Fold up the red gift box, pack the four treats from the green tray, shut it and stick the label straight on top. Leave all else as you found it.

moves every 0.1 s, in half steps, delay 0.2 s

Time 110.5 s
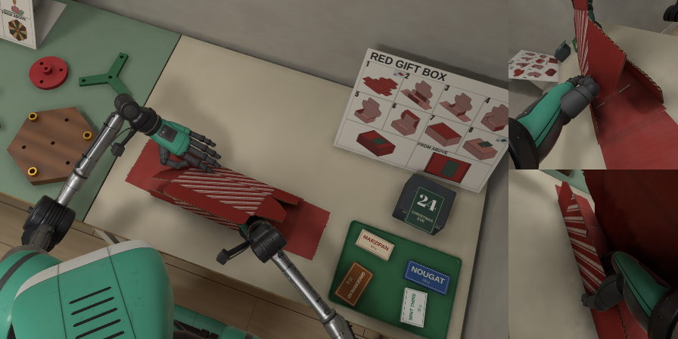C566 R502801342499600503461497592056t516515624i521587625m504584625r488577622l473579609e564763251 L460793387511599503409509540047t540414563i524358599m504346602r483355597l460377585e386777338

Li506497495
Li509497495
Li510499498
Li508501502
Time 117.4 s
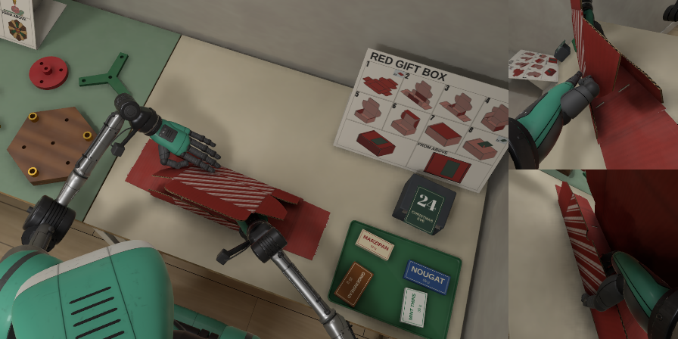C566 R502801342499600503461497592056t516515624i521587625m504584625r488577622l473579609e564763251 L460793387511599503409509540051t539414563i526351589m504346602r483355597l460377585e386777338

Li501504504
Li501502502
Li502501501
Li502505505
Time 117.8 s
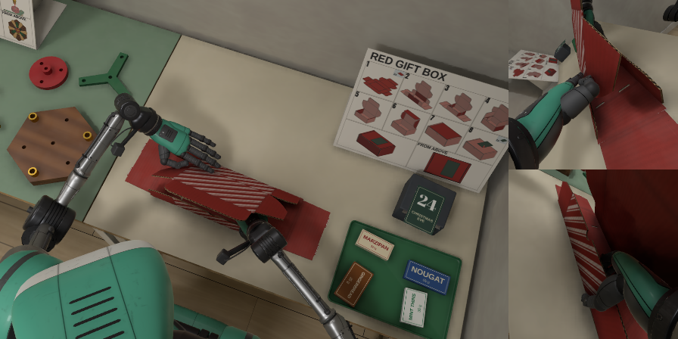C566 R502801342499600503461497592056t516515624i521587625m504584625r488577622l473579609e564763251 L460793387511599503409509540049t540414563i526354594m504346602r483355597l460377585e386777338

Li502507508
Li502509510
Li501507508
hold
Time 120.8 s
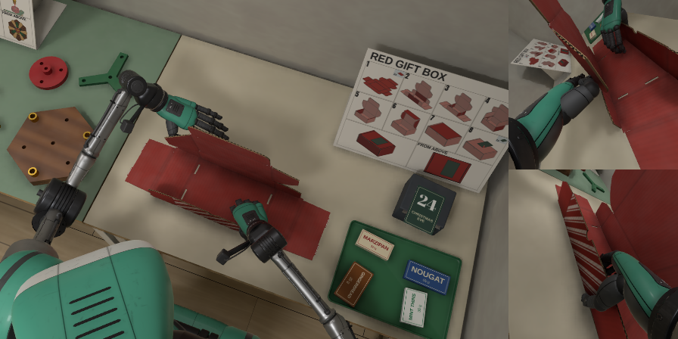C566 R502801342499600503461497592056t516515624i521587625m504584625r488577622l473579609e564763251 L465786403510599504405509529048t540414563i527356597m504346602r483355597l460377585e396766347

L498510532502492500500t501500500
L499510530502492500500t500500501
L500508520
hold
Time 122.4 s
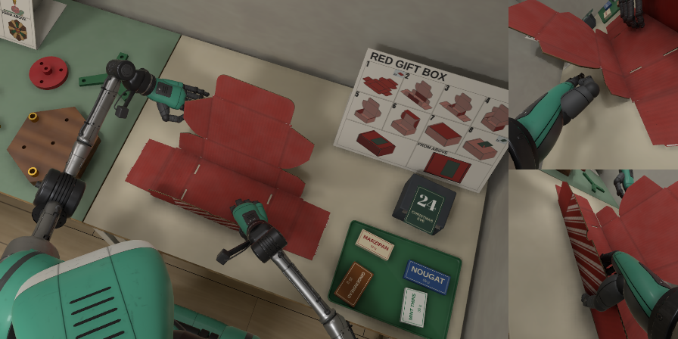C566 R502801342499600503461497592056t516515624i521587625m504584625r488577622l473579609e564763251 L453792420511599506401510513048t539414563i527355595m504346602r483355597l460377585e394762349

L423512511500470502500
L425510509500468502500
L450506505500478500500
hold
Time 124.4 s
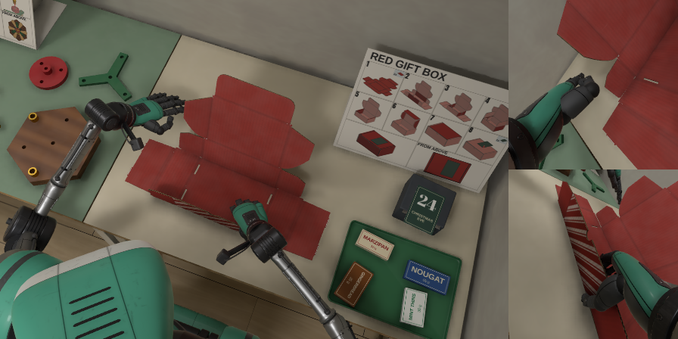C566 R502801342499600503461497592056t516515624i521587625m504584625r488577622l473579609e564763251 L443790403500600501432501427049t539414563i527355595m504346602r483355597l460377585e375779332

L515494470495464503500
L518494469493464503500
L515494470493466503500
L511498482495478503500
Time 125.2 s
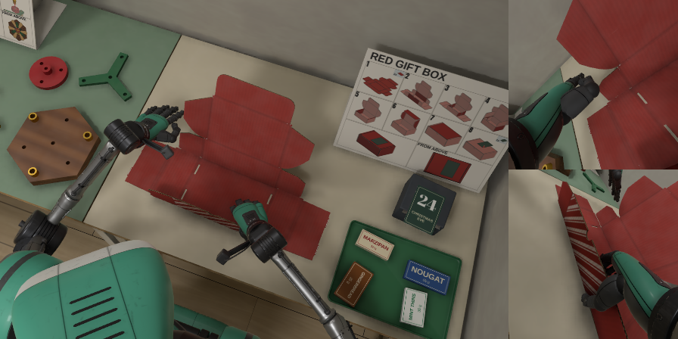C566 R502801342499600503461497592056t516515624i521587625m504584625r488577622l473579609e564763251 L447788395498600496460495409049t539414563i527355595m504346602r483355597l460377585e380782331

Lt524504508
Lt529509508
Lt529514507
Lt526518506l500501501
Lt525522505
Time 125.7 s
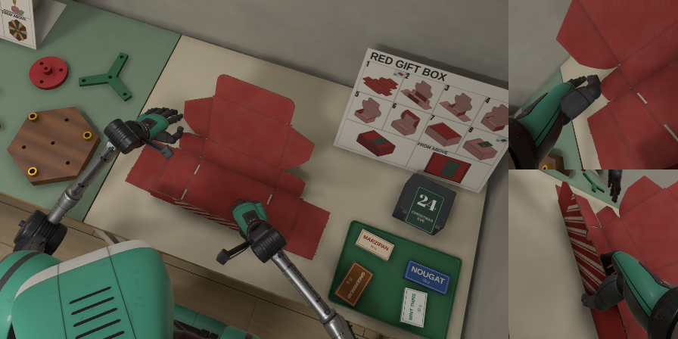C566 R502801342499600503461497592056t516515624i521587625m504584625r488577622l473579609e564763251 L447788395498600496459495409045t564418571i526362604m504354609r484361604l462380589e380782331

Lt522527505
Lt517532507
Lt511536507
Lt506538505
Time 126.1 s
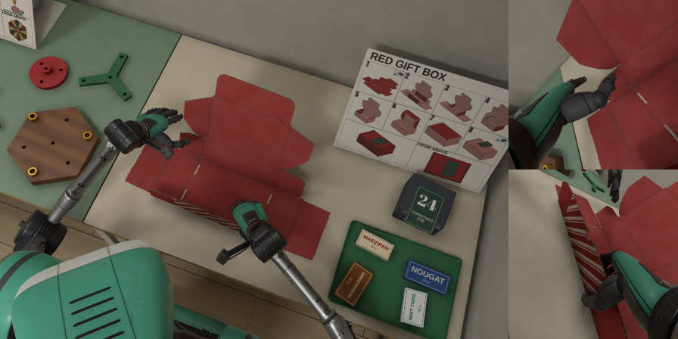C566 R502801342499600503461497592056t516515624i521587625m504584625r488577622l473579609e564763251 L447788395498600496459495409071t595445578i526362604m504354609r484362604l462381589e380782331

Lt502537503
Lt498530503
Lt499508501
Lt494514504
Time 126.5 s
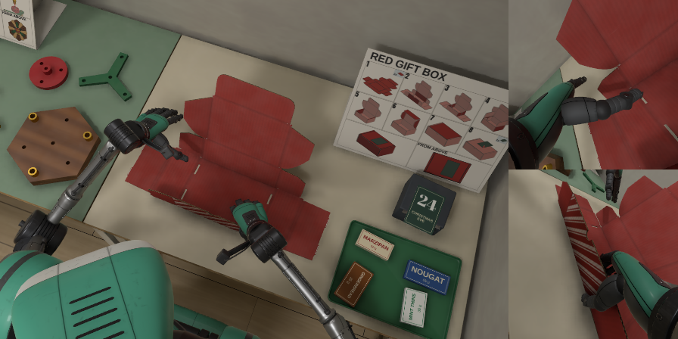C566 R502801342499600503461497592056t516515624i521587625m504584625r488577622l473579609e564763251 L447788395498600496459495409096t603490585i526362604m504354609r484362604l462381589e380782331

Lt493519500
Lt494521499
Lt492519498
hold
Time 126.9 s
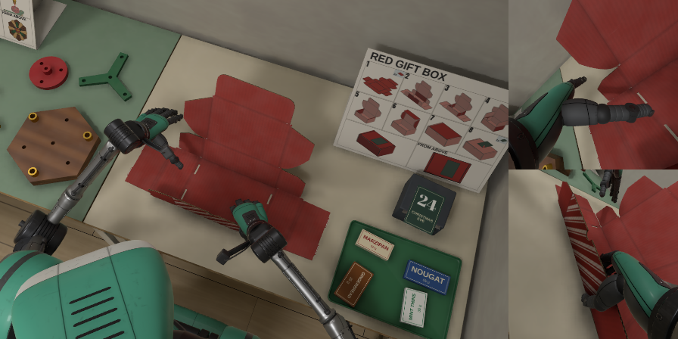C566 R502801342499600503461497592056t516515624i521587625m504584625r488577622l473579609e564763251 L447788395498600496459495409096t597510588i526362604m504354609r484362604l462381589e380782331

Lt491509504
Lt487506509
Lt485506509
Lt485509506
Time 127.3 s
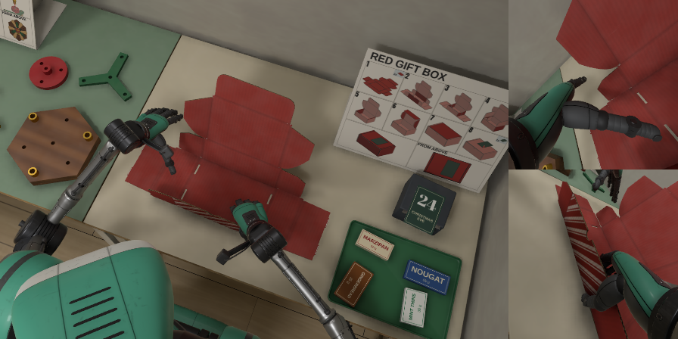C566 R502801342499600503461497592056t516515624i521587625m504584625r488577622l473579609e564763251 L447788395498600496459495409096t589522591i526362604m504354609r484362604l462381590e380782331

Lt484509505
Lt483505507
Lt485504506
L504500499t485503505
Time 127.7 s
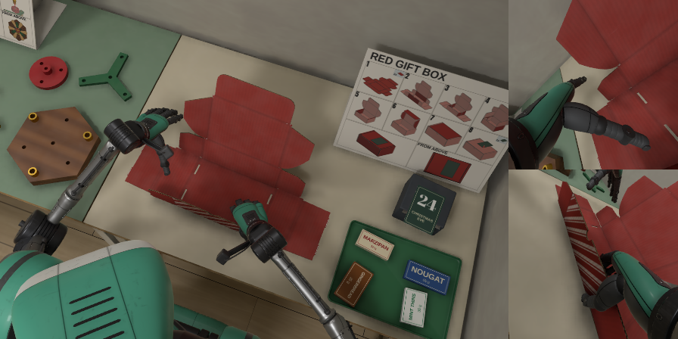C566 R502801342499600503461497592056t516515624i521587625m504584625r488577622l473579609e564763251 L447788395498600496459495409096t570529602i526362604m504354609r484362604l462381590e380782331

L512502488491500505500t485503504
L522502478482500509500t486504502
L531502473478500510500t485502502
L535500474480498509500t484502502
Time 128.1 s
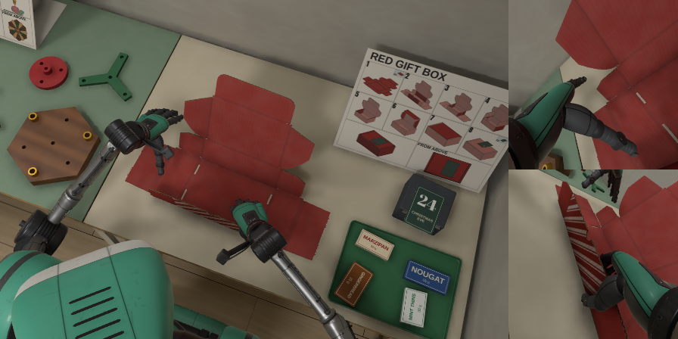C566 R502801342500600503461497592056t516515624i521587625m504584625r488577622l473579609e564763251 L448788393496600492459491409096t550531610i526362604m504354609r484362604l462381590e383782332

L537498476484496507500t482500503
L538498478487494504500t479499502
L536498478491490503500t484499501
L531500475496486501500
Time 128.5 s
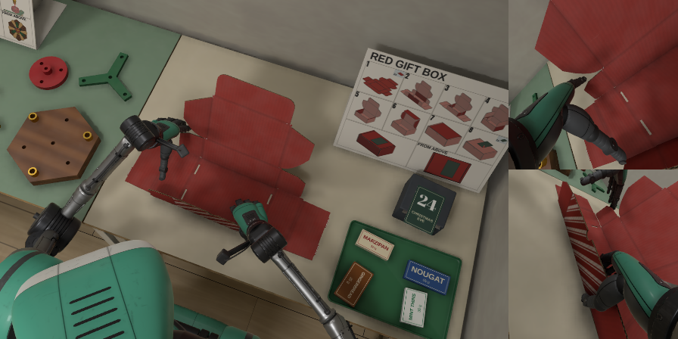C566 R502801342499600503461497592056t516515624i521587625m504584625r488577622l473579609e564763251 L455787387491597480462478410096t530531614i526362604m504354609r484362604l462381590e391780335

L527500474502480500500i500497497
L525504476506476499500i501496495
L525504476511472498500i503496495
L522502478511472498500i505496495
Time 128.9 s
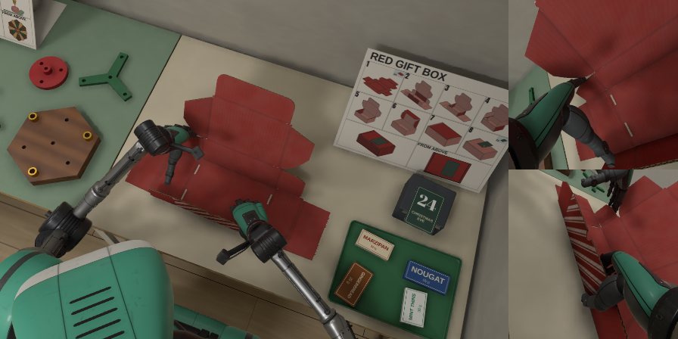C566 R502801342499600503461497592056t516515624i521587625m504584625r488577622l473579609e564763251 L460787381493597477473476407096t518531614i524360601m504354609r484362604l462381590e396782334

L521500475508474499500i506496495e509506494
L516500478508476499500m500501501e491488515
L511500486m500503502e482484519
L505502497502496500500m501504503
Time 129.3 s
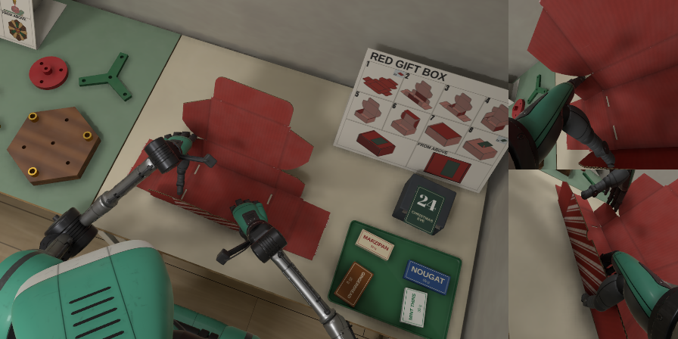C566 R502801342499600503461497592056t516515624i521587625m504584625r488577622l473579609e564763251 L464787376499599483492483402096t517531614i527357599m504353608r484361604l462381590e397782334

Li503498497m501505503
Lm501505504
Li504497496
Li504497496m500502503
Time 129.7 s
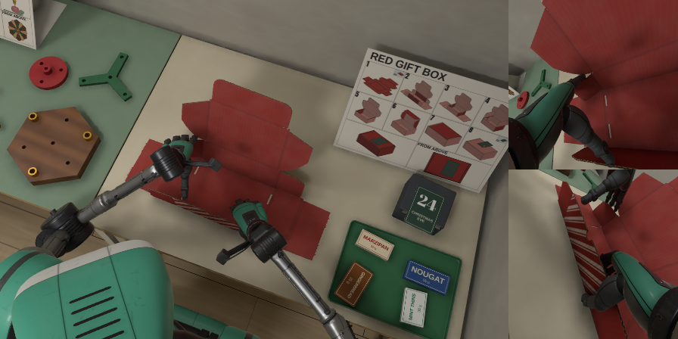C566 R502801342499600503461497592056t516515624i521587625m504584625r488577622l473579609e564763251 L465787375499599485497485401096t517531614i529357598m504356610r484362604l462381590e396781335

hold
Lm499502503
L503504507504500499500m499502503
L503508515512498500500m498503503
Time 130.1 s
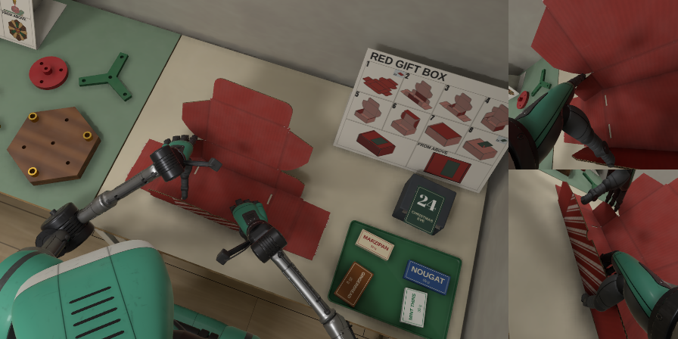C566 R502801342499600503461497592056t516515624i521587625m504584625r488577622l473579609e564763251 L465787375499599485497485401096t517531614i530357597m505354609r484362604l462381590e396781335

L502512521518496501500m498505503
L502514523520494500500m497501500
L502514525520494500500m498499498
L502516523520494500500i503498496
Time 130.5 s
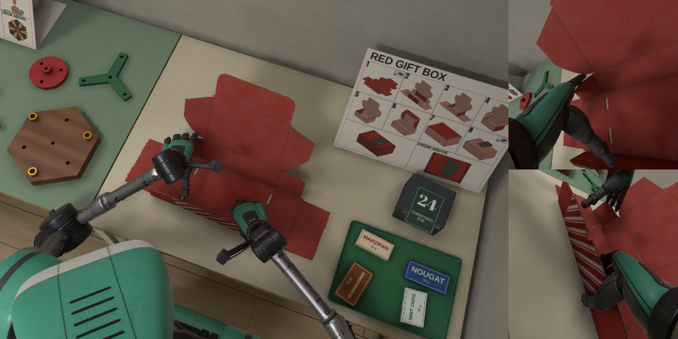C566 R502801342499600503461497592056t516515624i521587625m504584625r488577622l473579609e564763251 L465789379500600495500495400096t517531614i532356596m503356611r484362604l462381590e394782334

L502520523522492502500m501500499
L502522523524492502500i503498497m502500500
L500524524526492503500m502500501
L500524524526492501500m501500501
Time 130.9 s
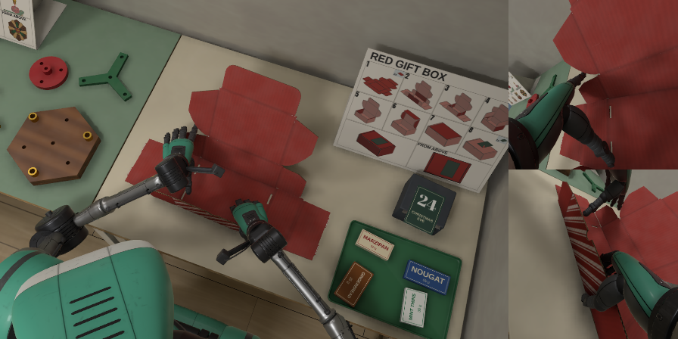C566 R502801342499600503461497592056t516515624i521587625m504584625r488577622l473579609e564763251 L465793384499599511505511401096t517531614i534356596m503354609r484362604l462381590e392782333

L501518518518496501500i502499498
L500510510508498501500
L501504504502500500500
Li502499498
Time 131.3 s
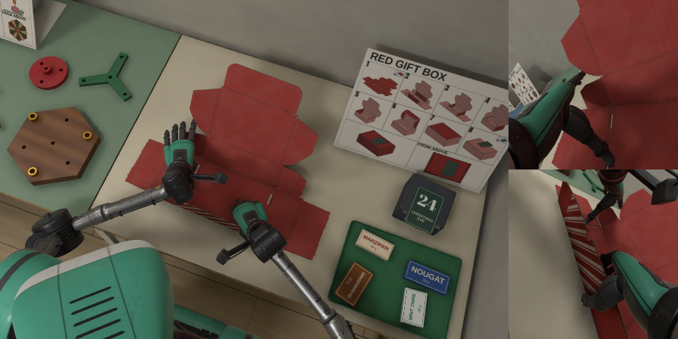C566 R502801342499600503461497592056t516515624i521587625m504584625r488577622l473579609e564763251 L465796387498597523508523403096t517531614i536354592m504354609r484362604l462381590e390783332

Lt500499501i498500500m500496497r499497497l499499498
Li490507509m500493493r499494494l498496496
Lr499494494
hold
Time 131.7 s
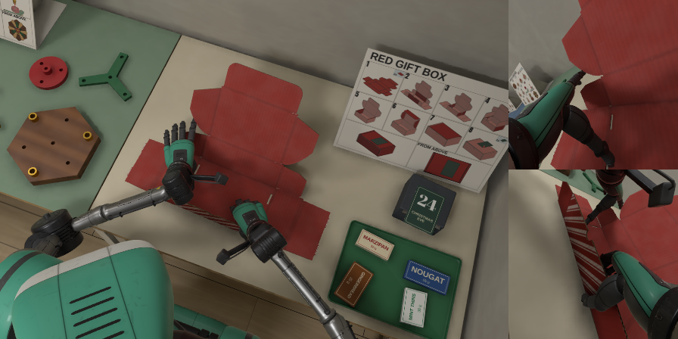C566 R502801342499600503461497592056t516515624i521587625m504584625r488577622l473579609e564763251 L465796387498597524508524403096t517530615i536354592m504352608r483360602l461380589e390783332

Ll500499499
Lt499501499m500499499l500499498
hold
Ll500498498
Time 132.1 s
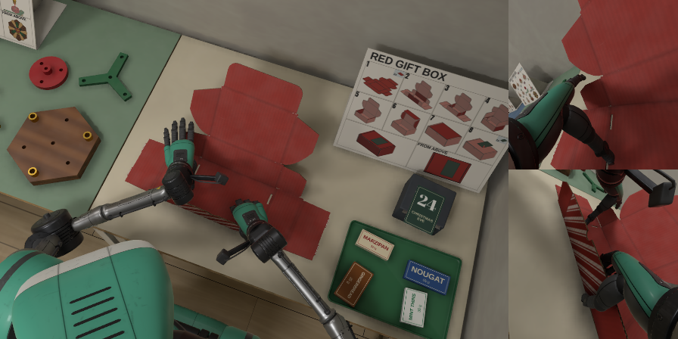C566 R502801342499600503461497592056t516515624i521587625m504584625r488577622l473579609e564763251 L465796387498597524508524403096t517529615i526360601m504347602r483355598l460377585e390783332

Ll499497496
hold
Ll500501500
Ll500501501
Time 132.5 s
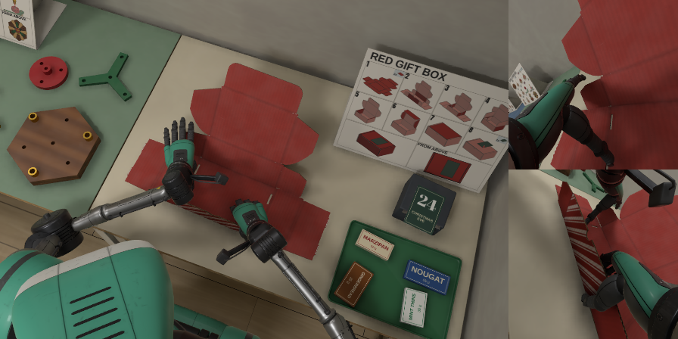C566 R502801342499600503461497592056t516515624i521587625m504584625r488577622l473579609e564763251 L465796387498597524508524403096t516530614i526360601m504346602r483355598l460375583e390783332

Ll500502502
hold
L502502511
L502504521
L505504527
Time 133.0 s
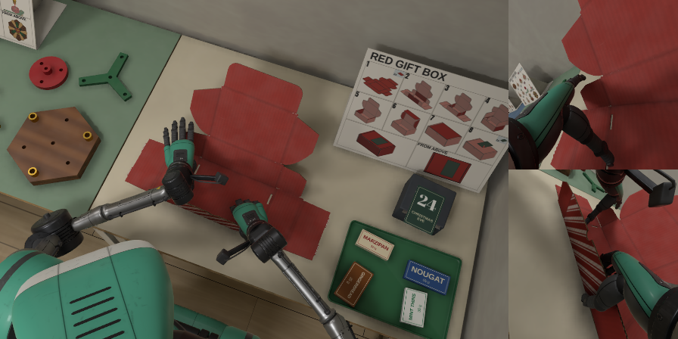C566 R502801342499600503461497592056t516515624i521587625m504584625r488577622l473579609e564763251 L465796387498597524508524403096t516530614i526360601m504346602r483355598l460377584e390783332

L505506529
L504504523
hold
hold
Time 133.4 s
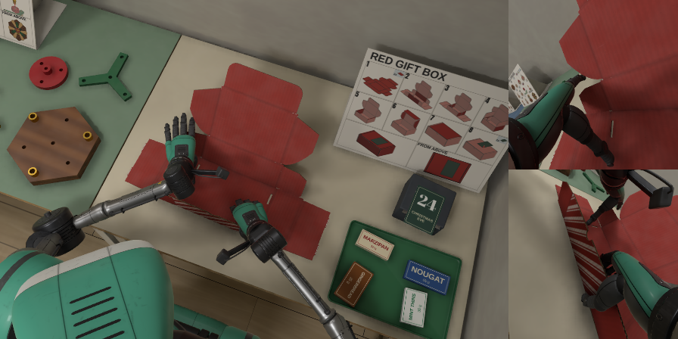C566 R502801342499600503461497592056t516515624i521587625m504584625r488577622l473579609e564763251 L466797393498597523508523403096t516530614i526360601m504346602r483355598l460377584e391782333

hold
Li499504505
Li497504505
Li497504505
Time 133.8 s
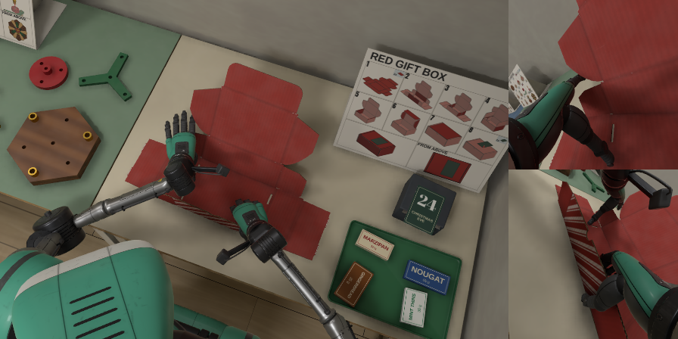C566 R502801342499600503461497592056t516515624i521587625m504584625r488577622l473579609e564763251 L466797393498597524508524403096t516530614i526361601m504346602r483355598l460377584e391782333

Li498507506
Li499508507
Li499507506
Li499506505
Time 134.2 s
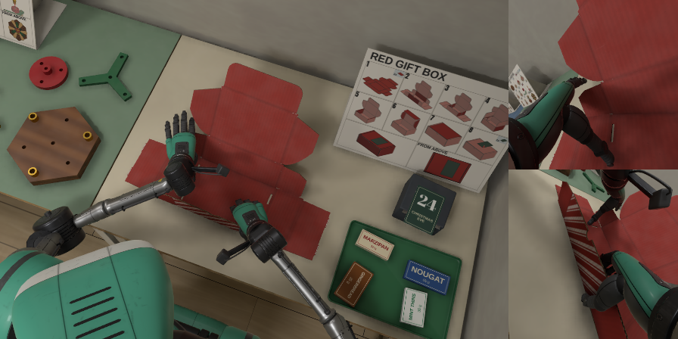C566 R502801342499600503461497592056t516515624i521587625m504584625r488577622l473579609e564763251 L466797393498597524508524403096t516530614i523368609m504346602r483355598l460377584e391782333

Li499509506
Li499510506
Li499509505
Li500507504
